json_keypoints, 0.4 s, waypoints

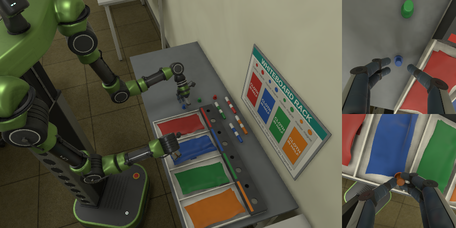R 479 19 87, 25 12 -96, 76 -64 12, 3, tips 0 -11 145, 12 12 147, -12 7 146. L 480 404 42, 0 -1 -100, 64 -77 1, 35, tips 0 26 146, 12 -26 146, -12 -25 147. Base. Camera 622 -603 1227, -14 60 -78, 99 15 -6
{"right": {"points": [449.5, 5.0, 202.1, 470.5, 26.3, 85.4, 488.0, 11.7, 88.1], "thumb": [0.0, -10.9, 144.6], "index": [11.5, 11.6, 146.7], "middle": [-11.5, 6.8, 146.3]}, "left": {"points": [479.3, 404.2, 161.9, 497.1, 382.6, 42.1, 462.0, 424.6, 41.8], "thumb": [0.0, 26.4, 145.6], "index": [11.5, -25.6, 146.5], "middle": [-11.5, -25.2, 146.5]}, "base": [0.0, 0.0, 0.000]}

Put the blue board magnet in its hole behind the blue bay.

{"right": {"points": [449.3, 5.2, 201.9, 471.4, 25.6, 85.3, 486.6, 12.8, 87.7], "thumb": [0.0, -3.9, 142.6], "index": [11.5, 1.6, 141.7], "middle": [-11.5, 2.0, 143.8]}, "left": {"points": [479.8, 404.6, 139.8, 497.9, 382.7, 20.0, 462.6, 424.9, 19.6], "thumb": [0.0, 26.7, 145.6], "index": [11.5, -25.5, 146.6], "middle": [-11.5, -25.6, 146.6]}, "base": [0.2, -0.2, 0.000]}
